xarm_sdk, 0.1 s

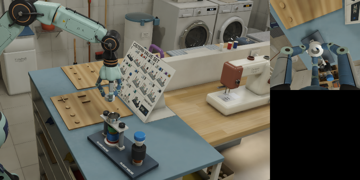R 517 -238 200, 0 1 -100, 73 -68 0, 40, tips 0 -27 146, 25 15 146, -24 14 146. Base. Camera 102 -1386 902, 37 79 -48, 92 -39 6
arm.set_servo_cartesian([517.3, -238.0, 200.0, -179.8, -0.2, 46.9])
arm.set_gripper_position(238)
arm.move_thumb(0.0, -26.9, 146.0)
arm.move_index(24.9, 14.6, 145.7)
arm.move_middle(-24.0, 14.2, 145.9)
base.move(0.0, 0.0, 0.0)

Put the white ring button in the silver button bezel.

arm.set_servo_cartesian([511.9, -276.2, 204.7, -180.0, 0.0, 46.8])
arm.set_gripper_position(149)
arm.move_thumb(0.0, -15.6, 141.5)
arm.move_index(11.6, 6.4, 140.1)
arm.move_middle(-10.8, 6.3, 140.8)
base.move(0.0, 0.2, 0.0)
